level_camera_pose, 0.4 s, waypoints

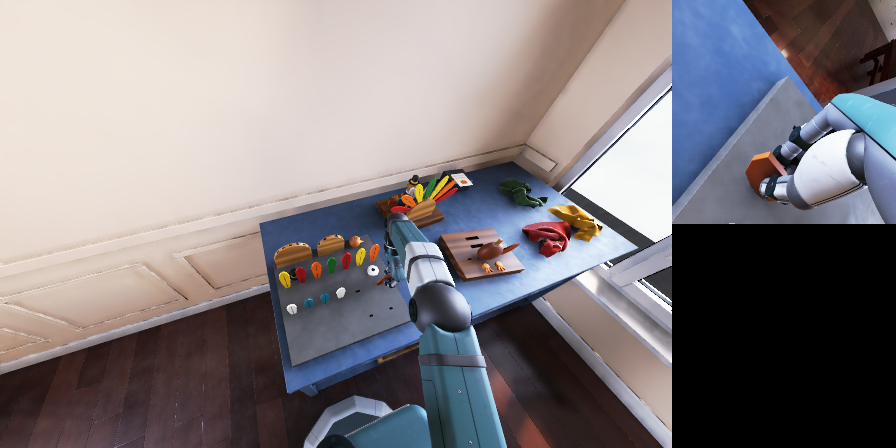R 194 776 387, -23 96 12, 28 19 -94, 4, tips 15 36 125, 22 54 126, 4 56 125. Base. Head 70 50. Camera 855, 0 77 64, 100 0 0
R549694347477596512528519406004t500500500i500500500m500500500 B500500500 E500500

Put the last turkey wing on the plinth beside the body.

R549691347477596512528519406000t501511497i499492497m501498499
